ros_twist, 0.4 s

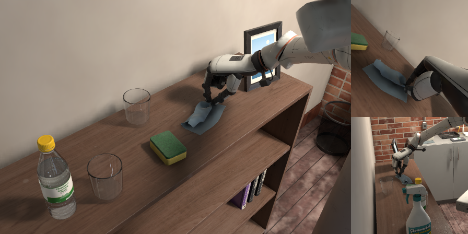R 597 261 973, 10 22 -97, 40 88 25, 0, tips 21 58 175, 23 77 177, 9 64 89, -15 61 79, -31 59 72. Camera -340 378 1631, 79 0 -62, 3 -100 3

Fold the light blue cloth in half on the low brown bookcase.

twist: {linear: {x: -0.002, y: -0.003, z: -0.005}, angular: {x: -0.02, y: 0.02, z: 0.00}}
gripper: {position: 0.000}
thumb: {thumb_x: 0.000, thumb_y: 0.000, thumb_z: 0.000}
index: {index_x: 0.000, index_y: 0.000, index_z: 0.000}
middle: {middle_x: 0.000, middle_y: 0.000, middle_z: 0.000}
ring: {ring_x: 0.000, ring_y: 0.000, ring_z: 0.000}
little: {little_x: 0.000, little_y: 0.000, little_z: 0.000}
